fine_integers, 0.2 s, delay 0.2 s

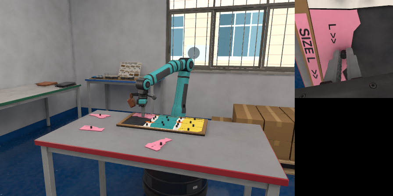R 429 -161 28, -1 0 -100, 98 18 -1, 11. Base. Camera 1852 340 477, -93 -31 -21, -31 95 0
42877,-16070,2757,-20074,-24139,96,1063,0,0,0

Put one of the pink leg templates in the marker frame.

42842,-16017,2763,-20055,-24132,71,2763,1,0,1
